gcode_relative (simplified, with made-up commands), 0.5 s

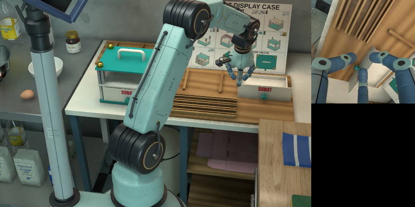R 510 -274 148, 18 0 -98, 98 -2 18, 27, tips 0 -22 146, 19 11 146, -19 11 146. Base. Camera -861 -224 1088, 77 15 -61, 17 -98 -3

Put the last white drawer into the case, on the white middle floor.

G91 G1 X49.6 Y-77.4 Z-16.9 A-0.1 B-0.2 C-0.4 S27.7
